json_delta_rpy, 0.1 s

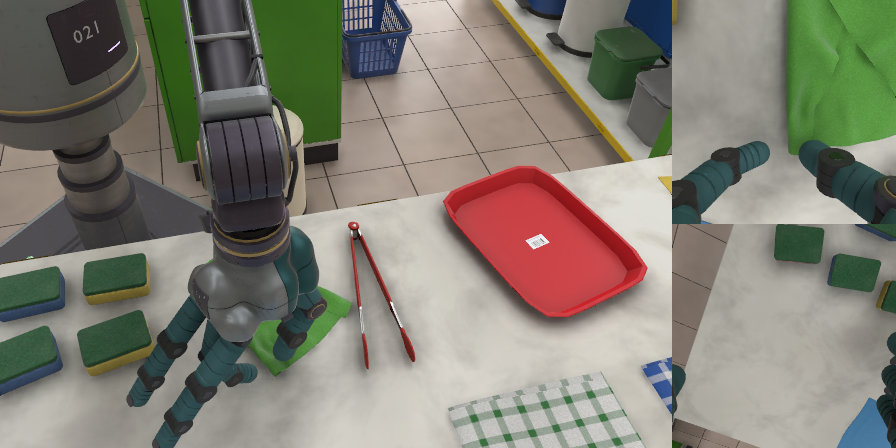R 523 -663 276, 0 0 -100, 34 94 0, 202, tips 0 -119 232, 37 116 235, 0 116 235, -37 116 235. L 774 -315 45, -1 -3 -100, 36 93 -3, 29, tips 0 30 232, 37 -164 207, 0 -27 235, -37 -164 207. Camera 1102 -658 797, -37 58 -72, 85 53 0

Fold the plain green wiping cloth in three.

{"right": {"position": {"x": 0.1, "y": 0.1, "z": 0.0}}, "left": {"position": {"x": 2.3, "y": 4.9, "z": -1.0}, "rotation": {"roll": 0.3, "pitch": -0.1, "yaw": 0.0}, "grip": 0.11, "thumb": {"thumb_x": 0.0, "thumb_y": -2.6, "thumb_z": -1.0}, "index": {"index_x": 0.0, "index_y": 4.3, "index_z": 3.8}, "middle": {"middle_x": 0.0, "middle_y": 4.4, "middle_z": -1.5}, "ring": {"ring_x": 0.0, "ring_y": 3.8, "ring_z": 3.2}}}
